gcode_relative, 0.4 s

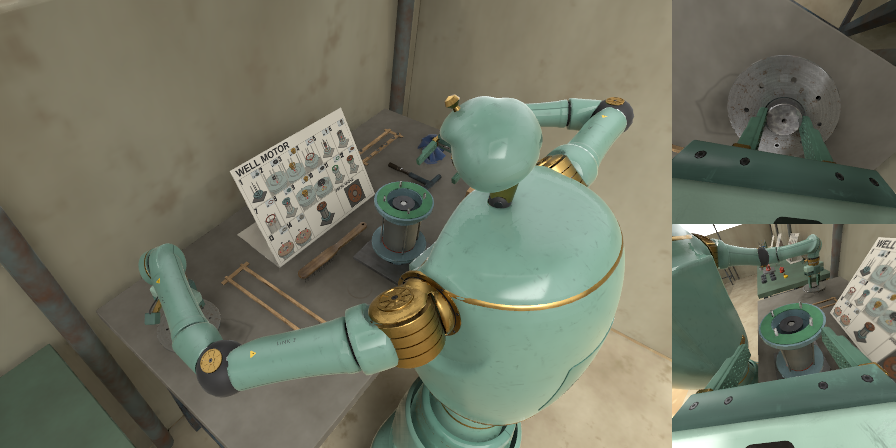R 352 -234 257, 1 95 -31, 100 -1 0, 100. L 563 428 47, 0 0 -100, 95 30 0, 45. Base. Camera -113 577 952, 51 -49 -70, -70 -71 -1

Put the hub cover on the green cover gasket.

T2 G91 G1 X-16.3 Y-30.9 Z40.1 A0.0 B0.0 C0.0 S35.6
